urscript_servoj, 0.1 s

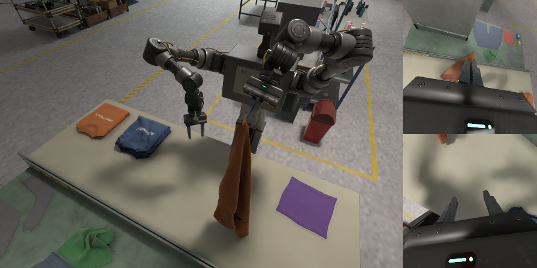R joints 118 33 -118 131 -57 -4 -39, 459 -182 1201, 22 17 -96, 70 -72 4, 59. L joints 143 15 -109 84 -65 11 -18, 642 95 1577, 72 -16 -68, -9 -99 13, 3. Torso joints 937. Base. Camera 1150 183 2016, -63 -30 -72, -45 89 2
servoj([2.0556, 0.5755, -2.0596, 2.2913, -1.0022, -0.0733, -0.6886]) # right
rq_move(118) # right
servoj([2.5011, 0.2587, -1.9063, 1.4586, -1.1293, 0.1978, -0.3145]) # left
rq_move(248) # left
set_torso([0.937])
set_base([0.000, 0.000, 0.0000])

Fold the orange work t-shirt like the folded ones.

servoj([1.9636, 0.5990, -2.0583, 2.3310, -0.9407, -0.3138, -0.6615]) # right
servoj([2.4975, 0.2278, -1.8869, 1.4067, -1.1132, 0.2081, -0.3154]) # left
rq_move(251) # left
set_base([0.000, 0.000, -0.0005])
